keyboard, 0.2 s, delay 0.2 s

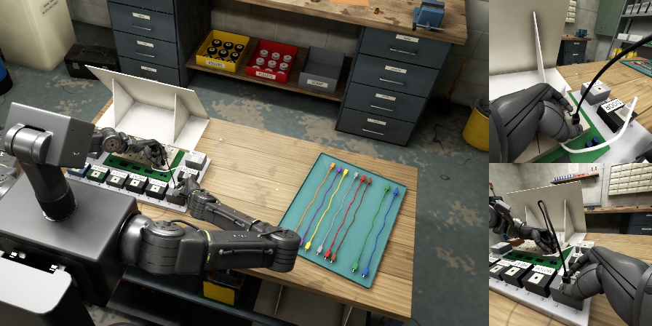R -174 1138 895, -67 70 25, 28 -7 96, 8, tips 14 27 104, 13 56 106, 6 38 54, -8 36 48, -19 35 44. L -244 1159 1050, 62 72 -32, -42 -4 -90, 15, tips 13 -20 104, 12 -60 104, 6 -36 61, -9 -34 53, -18 -33 49. Base. Camera 1214, 3 74 67, 100 -5 0

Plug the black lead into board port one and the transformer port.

R> z7 index 0 -1 0 middle 0 0 2 ring 0 0 1 little 0 0 1 L> ring 0 0 1
